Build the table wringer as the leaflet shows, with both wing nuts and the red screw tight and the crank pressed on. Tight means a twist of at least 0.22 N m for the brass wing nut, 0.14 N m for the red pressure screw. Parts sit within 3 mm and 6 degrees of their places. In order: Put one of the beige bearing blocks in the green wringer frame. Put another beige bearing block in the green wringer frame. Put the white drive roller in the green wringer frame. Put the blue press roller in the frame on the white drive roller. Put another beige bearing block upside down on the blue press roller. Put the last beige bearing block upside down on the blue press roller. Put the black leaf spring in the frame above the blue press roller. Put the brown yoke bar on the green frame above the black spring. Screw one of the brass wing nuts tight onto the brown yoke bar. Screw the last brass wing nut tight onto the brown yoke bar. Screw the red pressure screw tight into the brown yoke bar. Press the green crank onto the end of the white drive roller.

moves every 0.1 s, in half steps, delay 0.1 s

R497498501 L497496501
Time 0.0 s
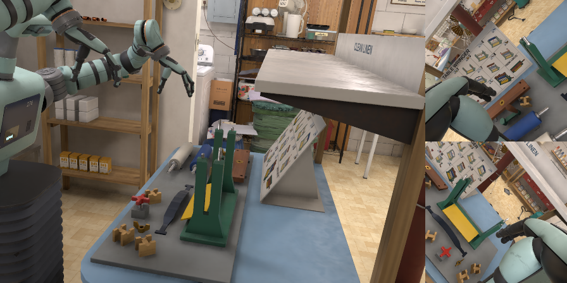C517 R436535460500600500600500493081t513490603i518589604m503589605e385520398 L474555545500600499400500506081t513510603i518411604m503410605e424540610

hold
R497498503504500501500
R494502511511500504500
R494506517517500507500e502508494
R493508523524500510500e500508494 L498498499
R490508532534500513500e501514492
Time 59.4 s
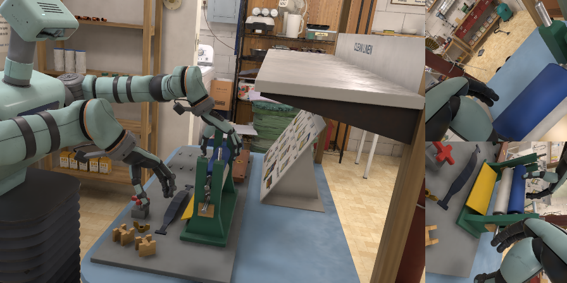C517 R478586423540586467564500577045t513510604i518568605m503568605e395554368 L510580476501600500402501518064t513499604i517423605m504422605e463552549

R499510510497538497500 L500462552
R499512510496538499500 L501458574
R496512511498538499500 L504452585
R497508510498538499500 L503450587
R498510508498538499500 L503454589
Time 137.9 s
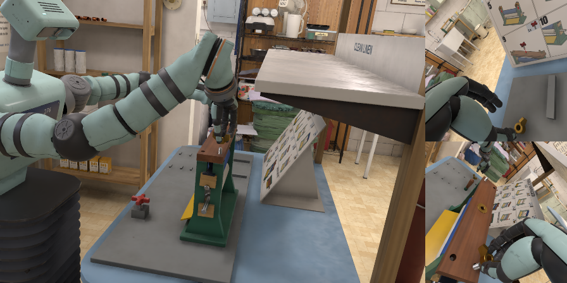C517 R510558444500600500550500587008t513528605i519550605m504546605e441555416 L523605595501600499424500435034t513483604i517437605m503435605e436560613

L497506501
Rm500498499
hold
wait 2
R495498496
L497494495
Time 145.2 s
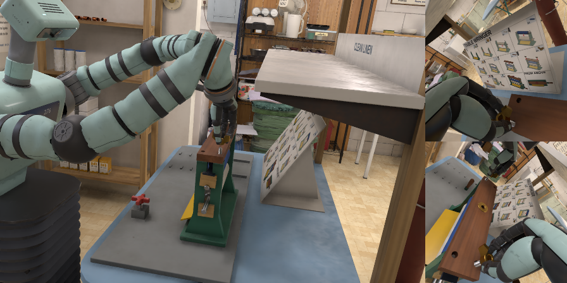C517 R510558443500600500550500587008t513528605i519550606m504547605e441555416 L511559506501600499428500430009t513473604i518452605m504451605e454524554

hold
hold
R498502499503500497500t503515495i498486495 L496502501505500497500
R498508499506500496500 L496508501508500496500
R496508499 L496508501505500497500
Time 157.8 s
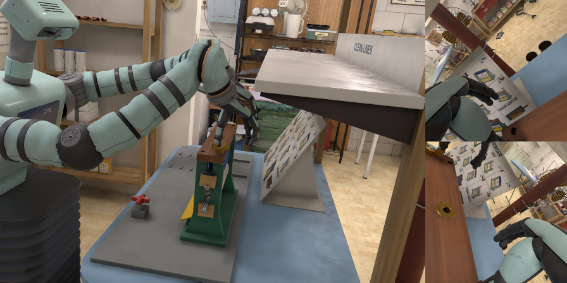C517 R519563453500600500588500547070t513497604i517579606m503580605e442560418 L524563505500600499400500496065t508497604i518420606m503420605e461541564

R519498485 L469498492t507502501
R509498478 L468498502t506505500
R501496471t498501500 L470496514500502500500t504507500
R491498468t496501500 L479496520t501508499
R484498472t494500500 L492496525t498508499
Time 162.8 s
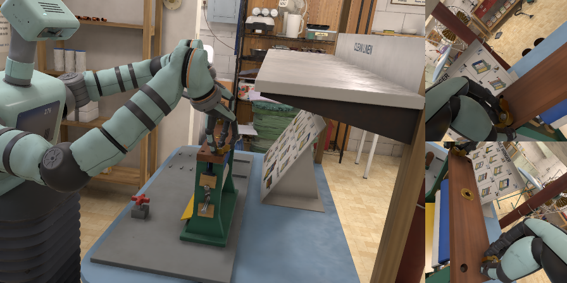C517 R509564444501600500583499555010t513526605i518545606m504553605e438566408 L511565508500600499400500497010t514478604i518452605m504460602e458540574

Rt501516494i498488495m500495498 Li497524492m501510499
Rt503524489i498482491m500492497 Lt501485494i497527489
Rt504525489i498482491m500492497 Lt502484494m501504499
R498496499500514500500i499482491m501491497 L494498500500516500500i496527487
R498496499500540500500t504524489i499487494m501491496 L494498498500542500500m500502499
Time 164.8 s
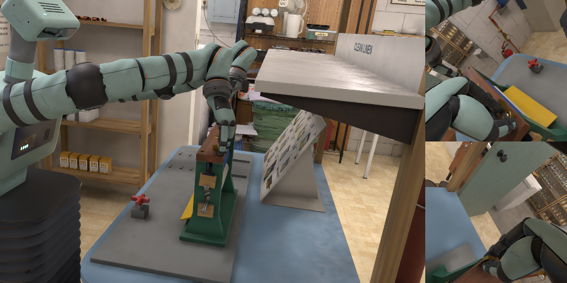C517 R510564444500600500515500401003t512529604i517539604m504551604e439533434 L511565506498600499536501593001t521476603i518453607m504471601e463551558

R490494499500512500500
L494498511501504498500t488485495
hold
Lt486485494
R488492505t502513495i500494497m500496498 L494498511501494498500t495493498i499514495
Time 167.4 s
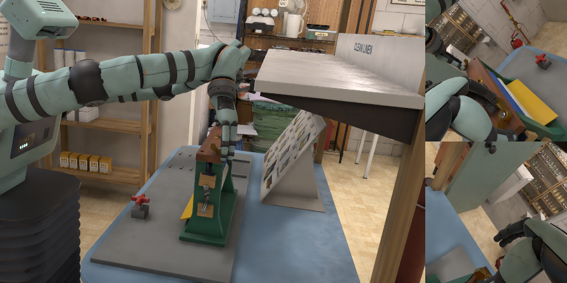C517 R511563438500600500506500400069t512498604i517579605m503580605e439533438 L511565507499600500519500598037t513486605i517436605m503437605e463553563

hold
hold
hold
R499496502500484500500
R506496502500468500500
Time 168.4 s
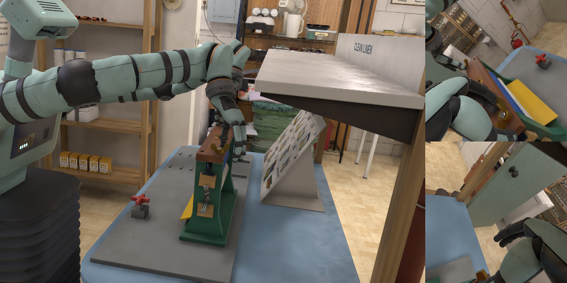C517 R514563438500600500536500407069t512498604i517579605m503580605e438532428 L511565507499600500519500598037t513486605i517436605m503437605e463553563

R510496503501464498500
R507498504500464500500
R507496504500464500500
R507496504502464501500
R506498506502464501500
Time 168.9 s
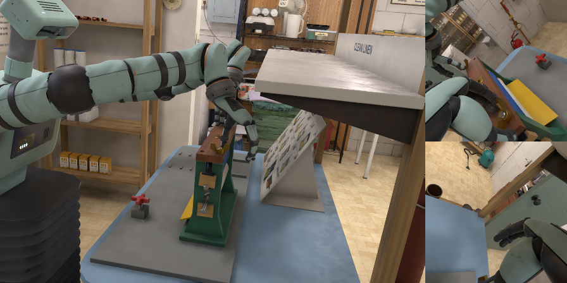C517 R518563439500600499566499425069t512498604i517579605m503580605e437534421 L511565507499600500519500598037t513486605i517436605m503437605e463553563

R506498508501462498500
R506498508501462498500
R504498508500464500500
R504498508500464500500
R503498509500464500500
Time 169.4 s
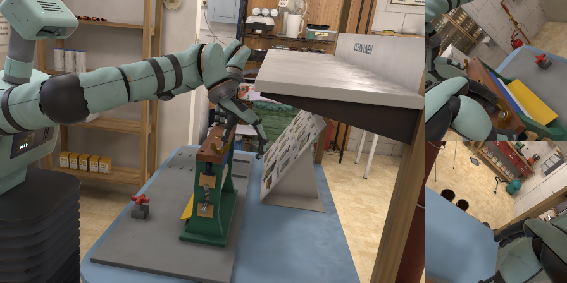C517 R521563441500600499588499453069t512498604i517579605m503580605e436537415 L511565507499600500519500598037t513486605i517436605m503437605e463553563

R501498509500464500500t500501500
R501498509503464499500
R499498508503464499500t499502501
R498498508500462500500
R498498508500462500500t498503501
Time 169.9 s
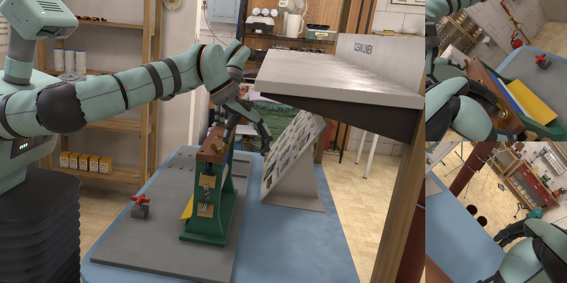C517 R523563444501600500599499487070t514497604i517579605m503580605e436541412 L511565508499600500519500598037t513486605i517436605m503437605e463553563

R498498508500464500500t497503500
R496498507500464500500t496503500
R494498506500462500500
R494500504502462501500t495502500
R492500506502464501500t494502500
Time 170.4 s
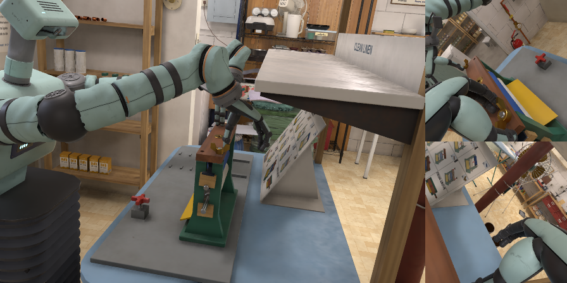C517 R523563447501600499597499523069t515499605i517579605m503580605e437544411 L511565508499600500519500598037t513486605i517436605m503437605e463553563

R490498505500466500500
R491498501500478500500t493500499
Rt493499499
Rt494498499
Rt495496499
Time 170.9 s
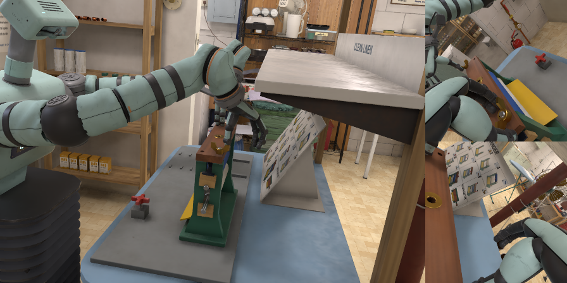C517 R522563449501600500588499548065t512502605i517579605m503580605e438546412 L511565508499600500519500598037t513486605i517436605m503437605e463553563

Rt496496499
Rt497495499
hold
Rt498495499
Rt499495499
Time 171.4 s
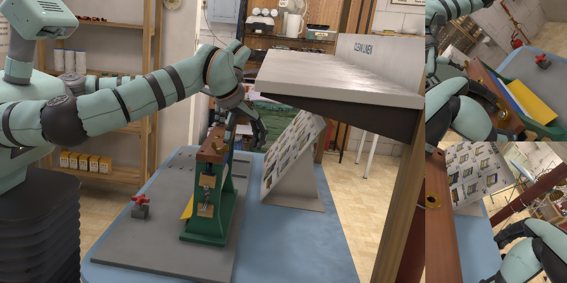C517 R522563448501600500588499548067t511501605i517579605m503580605e438546412 L511565507499600500519500598037t513486605i517436605m503437605e463553563

hold
Rt500495499
R494494498t501498500i500499500m500498500
R490480497t502503500i500498500m500499500
R483460494500504500500t502511501i500493501m500496500
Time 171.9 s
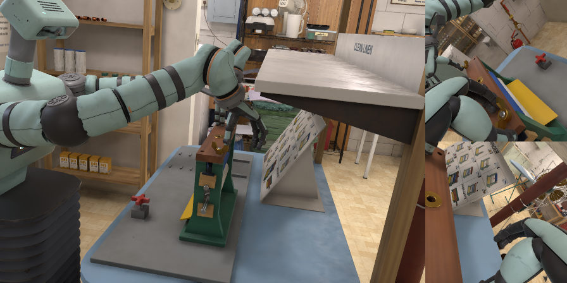C517 R522563448501600500588499548067t511500604i517579605m503580605e438546412 L511565507499600500519500598037t513486605i517436605m503437605e463553563

R471466493500508500500t501519500i500488501m500494500 Li501500500
R461486492500512500500t501523498i500485500m500491500
R456498486500514500500t501520496i500486498m500491499
R454502485499512502500t500496500i501505499m500498500e476496457 Li499500500
R461508490501510503500t499493501i501504500m500495500 Li499500500
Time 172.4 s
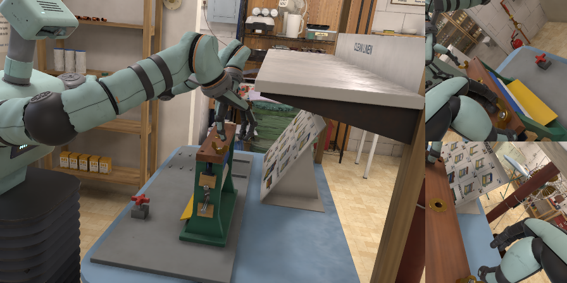C517 R514558446502600500592499540030t513524603i517563606m503570605e433544404 L511565507499600500519500598036t513486605i518436605m503437605e463553563

R471516493501508503500i500499500m500495500
R483520494i500495500m500495500
R492524498500502500500t500501500i500495500m500495500
R497516501t500504500i500495500m500495500
Ri500495500m500495500
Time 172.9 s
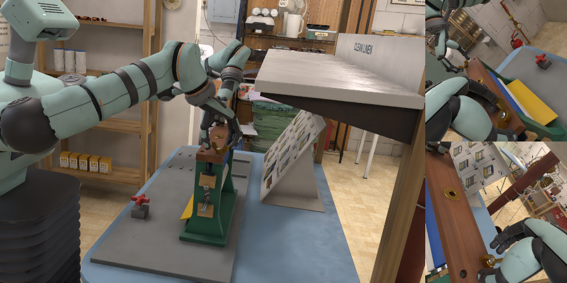C517 R508563444501600500594499534033t513518604i518563605m503564605e429545396 L511565507499600500519500598036t513486605i517436605m503437605e463553563

Rt500504500i500495500m500495500
Rt500504500i500495500m500495500
Rt500504500i500495500m500495500
Rt500504500i500495500m500495500
Rt500504500i500495500m500495500
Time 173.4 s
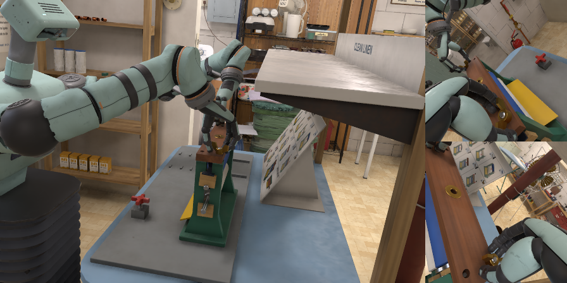C517 R508564444501600500594499534020t513523604i518555605m504556605e429545396 L511565507499600500519500598036t513486605i517436605m503437605e463553563

Rt500504500i500494500m500501500
Rt500504500i500494500m500501500
Rt500504500i500499500
Rt500504500
R496498499500502500500t500502500i500498499m500499500
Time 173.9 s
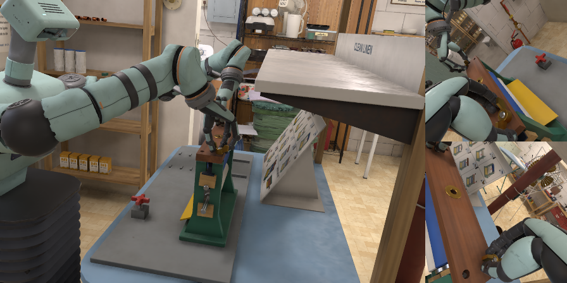C517 R508564444501600500594499534011t513529605i518549606m503556606e429545396 L511565507499600500519500598036t513486605i517436605m503437605e463553563

R498498499500522500500t501510496i499489496m500495498
R499498502500548500500t502519492i499483494m500492497
R500498500500572500500t502520492i499484494m500492497
R503496499500590500500t503517493i499488495
R503496499500598500500i498491496
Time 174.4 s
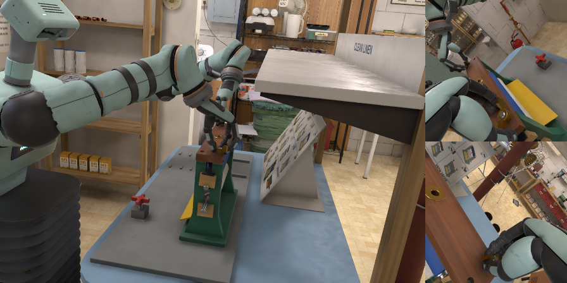C517 R508564444500600500600500501005t512532604i519544605m503554605e429541398 L511565507499600500519500598036t513486605i517436605m503437605e463553563

R503496497500600500500t503519492m501491497
R502496494500584500500t503520491i498492496m501491496
R500494494499562497500t504522489i498490495m501490496
R498494493499552497500t504523488
R498496493500550500500
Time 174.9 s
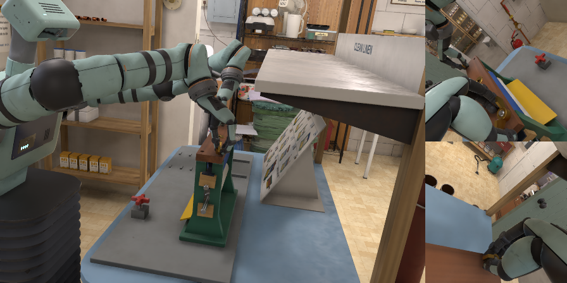C517 R509564445500600500573500432003t512532604i519542604m503554605e434530415 L511565508499600500519500598036t513486605i517436605m503437605e463553563

R496496492502550501500
R496496492501548498500
R496496492501548498500 Li501500500
R495496490502550501500
R494496492500540500500
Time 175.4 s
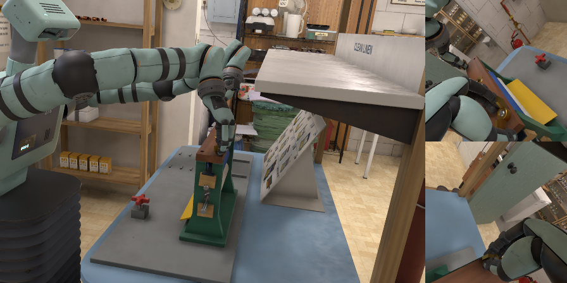C517 R509564445500600499533499406003t513532603i519541604m503554605e437528430 L511565508499600500519500598036t513486605i517436605m503437605e463553563

R494496494500526500500
R492496493500514500500 L495496496
hold
Li499500500
hold
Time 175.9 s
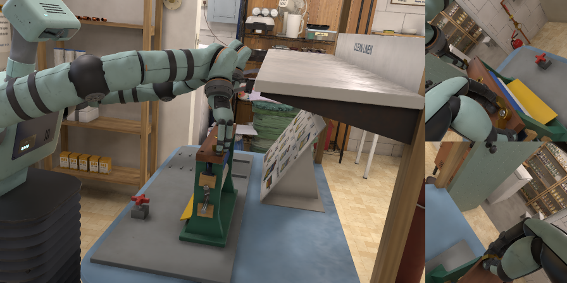C517 R510564445500600499506499400003t513532603i519541603m503554605e438530440 L511565508499600500519500598036t513486605i518437605m503437605e463553563

R491496495t504521491i498493497m500492497
R487494500t501509497i499497499m500496499
R484490505t500499500i501500500m501500500
R483490501i500500499m501501500
R485492493t499500500i499498499m500498499
R489494488t499500500i499499499m500499499 Li500499501
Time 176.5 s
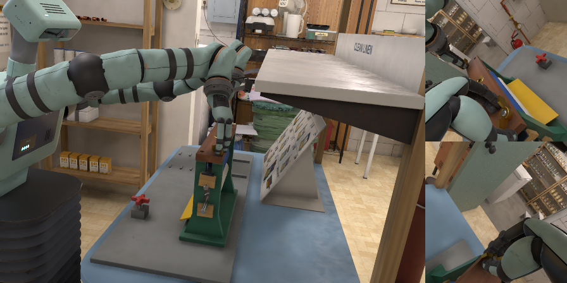C517 R509564445500600499506499400007t513531604i520544604m504556606e438529440 L512565507499600500519500598036t513486605i517437605m503437605e463553563

R490494484t499499499i500501499m500501499
R490494480t500492499i501512500m500508499
R488496479t499495499i500513501m500503500
R492500480t498494499i499515501m500506500
R497504484t498491499i498513501m500509500 Li500500499
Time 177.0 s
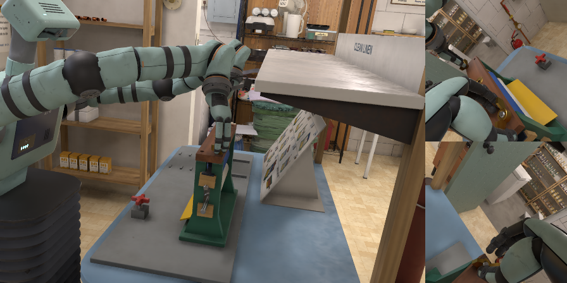C517 R508562441500600499506499400024t514520604i520553604m504560605e437529437 L511565507499600500519500598037t513486605i517436606m503437605e463553563

R500506487t499485499i499514501m500514500
R500506487t499480499i499516501m500517500
R504504489t500477498i500516500m500516500
R509500492t500486499m500510500
R505498497t501499501i500506500m500503500
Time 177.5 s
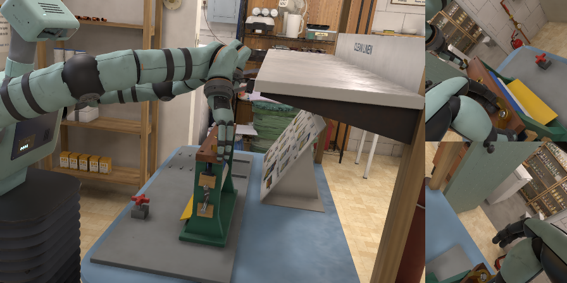C517 R510563438500600499506499400072t512495603i518576605m503581605e438530436 L511565507499600500519500598036t513486605i517436605m503437605e463553563

Rt501505502m500498500
Rt500506501
Rt500504501
hold
R501498498501486498500
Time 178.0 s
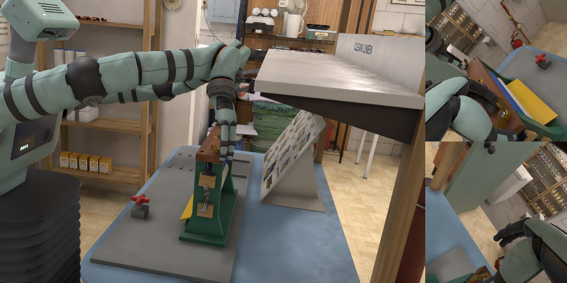C517 R511563438500600499506499400070t513498604i518580605m503581605e439531438 L511565507499600500519500598036t513486605i517436605m503437605e463553563

R507498498500472500500
R509498499500466500500
R510498501503462499500
R510496501502462501500
R510496501500464500500
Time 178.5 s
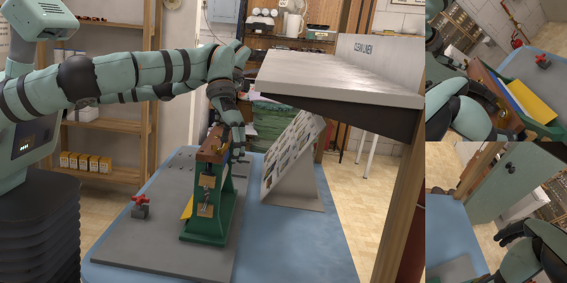C517 R514563438500600500534500406069t513499605i518580605m503580605e438530431 L511565507499600500519500598036t513486605i517436605m503437605e463553563

R510496503501464498500
R510496503501464498500
R510498503500464500500
R507498504500464500500t501502500
R507498504503464499500
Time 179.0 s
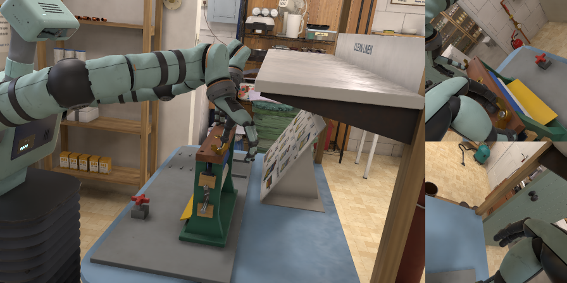C517 R518563439500600499565499424071t512497604i518580605m503580605e437531423 L511565507499600500519500598036t513486605i517436605m503437605e463553563

R507498504503464499500t501503500
R506496506500462500500t501504501
R508496507500462500500t501505501
R506496508500464500500
R504498508502464501500t500506501
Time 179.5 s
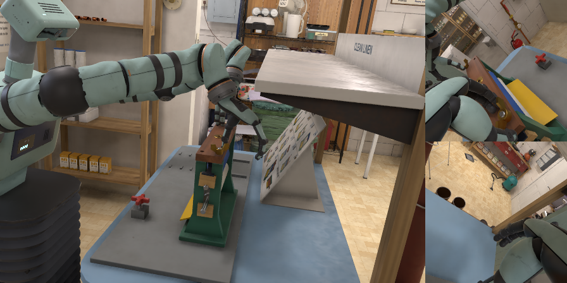C517 R521563441500600499588499452071t513496604i518580605m503580605e436534417 L511565507499600500519500598036t513486605i517436605m503437605e463553563

R504498508502464501500
R501498509500464500500
R501498509500464500500
R502498507502464501500t498505500
R500500506502462501500
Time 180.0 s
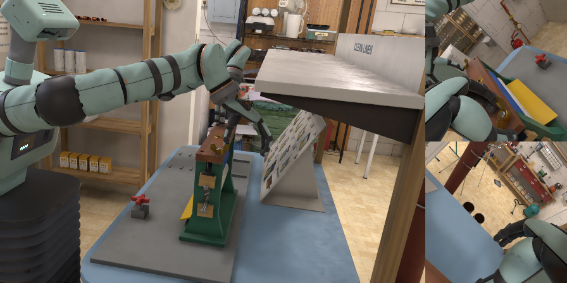C517 R523563444500600499599499485069t515499605i518580605m503580605e436537413 L511565507499600500519500598036t513486605i517436605m503437605e463553563

R498500508503462499500
R498498508502464501500t497502500e500510500
R496498507500464500500t496501500
R493498508500462500500t496500500
R491498508502462501500
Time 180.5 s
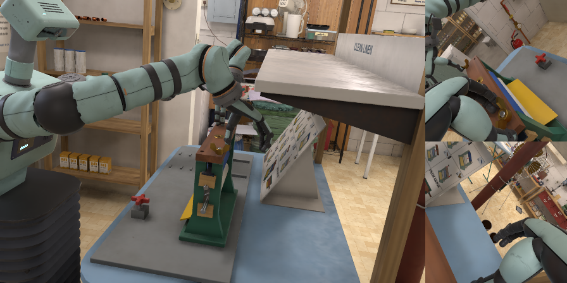C517 R523563446501600499598499521066t514502605i518580605m503580605e436540411 L511565507499600500519500598036t513486605i517436605m503437605e463553563

R491498508502464501500t496499500
R489500507500464500500t495498500
R491500503499474502500t495497500
hold
Rt496496499
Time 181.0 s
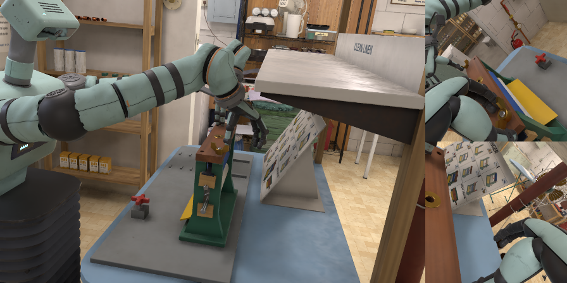C517 R522563448501600499588499548067t513501605i518580605m503580605e437543411 L511565507499600500519500598036t513486605i517436605m503437605e463553563

hold
hold
Rt497496499
hold
Rt497496499
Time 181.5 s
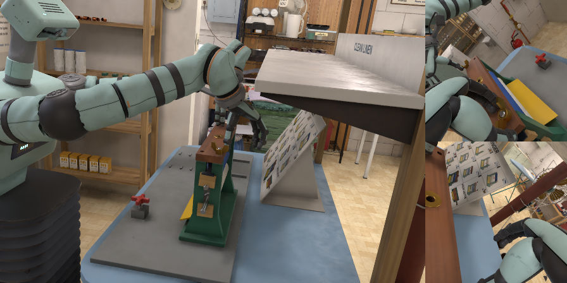C517 R522563448501600500588500548068t512500605i518580605m503580605e437543412 L511565507499600500519500598036t513486605i517436605m503437605e463553563

hold
hold
Rt498496499
hold
hold
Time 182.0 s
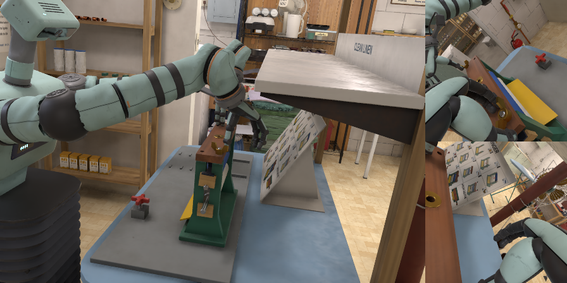C517 R522563448501600500588500548068t512499605i518580605m503580605e437543412 L511565507499600500519500598036t513486605i517436605m503437605e463553563

Rt499496499
hold
hold
R490476497500502500500t501501500i500498500m500499500
R483460494500506500500t501509501i499494501m500496500
R469470492500510500500t501518500i499488501m500493500
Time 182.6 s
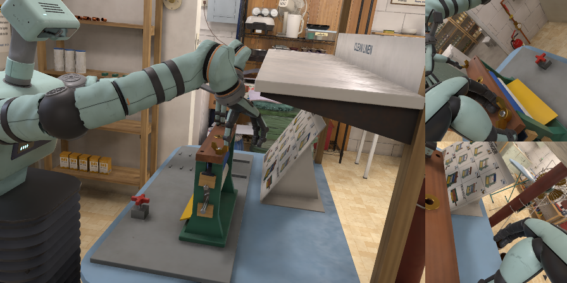C517 R521560448501600500589500546066t512501605i518579605m503580605e437542412 L511565507499600500519500598036t513486605i517436605m503437605e463553563

R459490489500514500500t501519499i499487500m500492500
R456498486500516500500t501522497i500485499m500491500
R456502486500516500500t500497499i501504499m500499500
R463508490502512501500t499497500i501503499m500495500
R475516494501508503500i500498500m500495500
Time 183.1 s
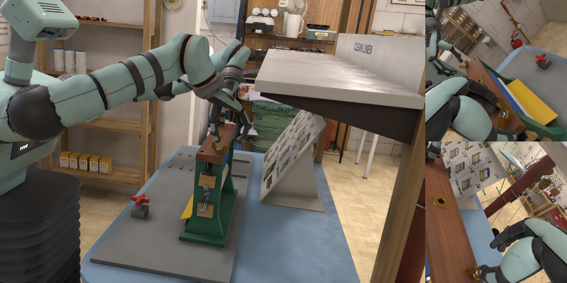C517 R511559445502600500594499534037t513519604i518567606m504571605e430540401 L511565507499600500519500598036t513486605i517436605m503437605e463553563

R486522498499504502500i500495500m500495500
R494524500t500503500i500495500m500495500
R497514501i500495500m500495500
R497502501t500503500i500495500m500495500
Rt500503500i500495500m500495500
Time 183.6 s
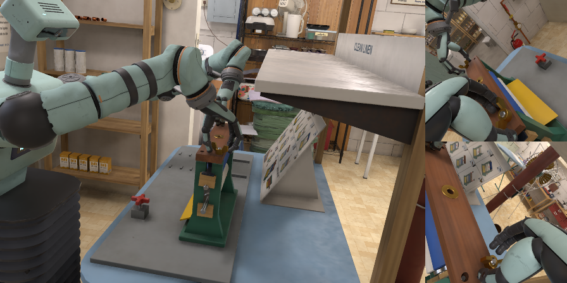C517 R509564444501600500595499531030t513519604i518561605m504563605e428542396 L511565507499600500519500598036t513486605i517436605m503437605e463553563

Ri500495500m500495500
Rt500503500i500495500m500495500
Rt500503500i500495500m500495500
Rt500503500i500495500m500495500
Rt500503500i500495500m500495500
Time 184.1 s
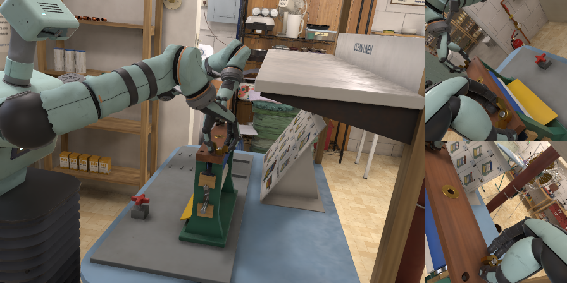C517 R509564444501600500595500532020t513522604i518554605m504556605e428542396 L511565507499600500519500598036t513486605i517436605m503437605e463553563

Rt500503500i500495500m500495500
Rt500503500i500494500m500495500
Rt500504500i500494500m500500499
Rt500504500i500494499m500501499
Rt500506498i500496498m500496498
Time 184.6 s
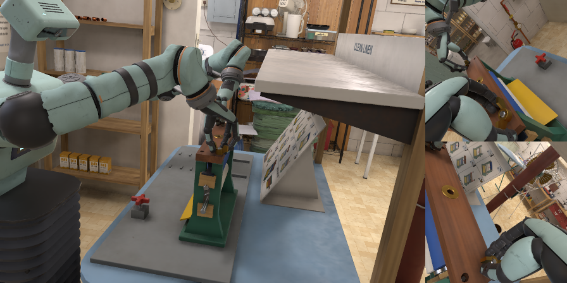C517 R509564444501600500595500532011t513526605i518546606m504552605e428542397 L511565507499600500519500598036t513486605i517436605m503437605e463553563

Rt502515495i499491496m500492498
Rt502518493i499489495m500490497
R498496499500504500500t502517494
R498496499500528500500t502517494
R498496499500554500500t503520492i498489495m501490496
R500496500500576500500t503518493i498491496m501491496
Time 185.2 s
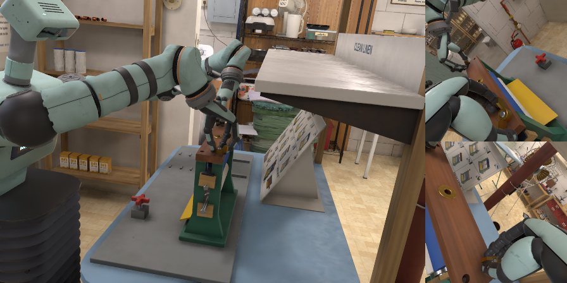C517 R509564444500600500597500523006t512528604i519543605m503550606e428541397 L511565507499600500519500598036t513486605i517436605m503437605e463553563

R500496500500592500500t503517493
R501496498500600500500t504520492i499490495m501489495
R501496496500598500500t506518493i499492496m500489496
R499496496499578497500t507521491i498491496m500488495
R497496497499560497500t509524489m500486494
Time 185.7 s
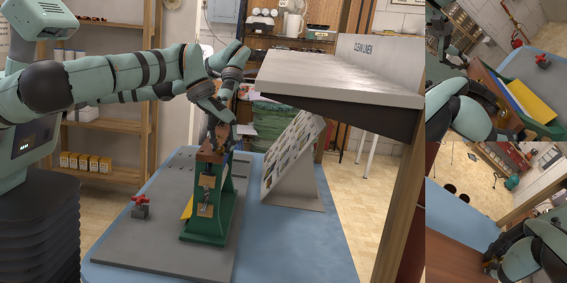C517 R509564445500600500582500442005t509528604i519540603m504552606e432530411 L511565508499600500519500598036t513486605i517436605m503437605e463553563

R496496494500552500500t511526489i499492496
R494496494500552500500m500485493
R494496494500552500500t515526489m499485494
R494496494502550501500
R494496494502550501500t516527488i499494497
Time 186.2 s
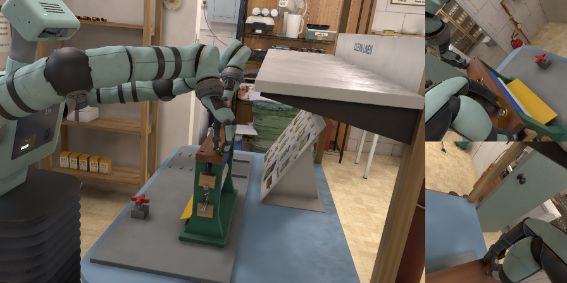C517 R510564445500600499546499411004t505529603i517538603m506552606e435526426 L511565508499600500519500598036t513486605i517436605m503437605e463553563

R494498494500548500500t517527488i500496498
R492498493500536500500t518526488i500494497
R491496495502522501500
Rt520526488m498483492
Rt520527487i500497499
